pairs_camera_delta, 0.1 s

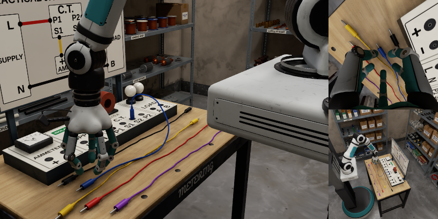R -176 127 807, -3 95 31, 52 -25 82, 49, tips 0 -33 147, 30 -10 147, 19 26 147, -19 26 147, -31 -10 147. Base. Camera 1267, -1 -93 -36

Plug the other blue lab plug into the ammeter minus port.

position x=-2 y=+19 z=+5 rotation rx=+0.0 ry=+3.6 rz=+1.7 grip=+1 thumb thumb_x=+0 thumb_y=-1 thumb_z=+0 index index_x=+0 index_y=+0 index_z=+0 middle middle_x=+0 middle_y=+0 middle_z=-1 ring ring_x=+0 ring_y=+0 ring_z=-1 little little_x=+0 little_y=+0 little_z=+0 | base forward=+0 left=+0 turn_left=+0.0
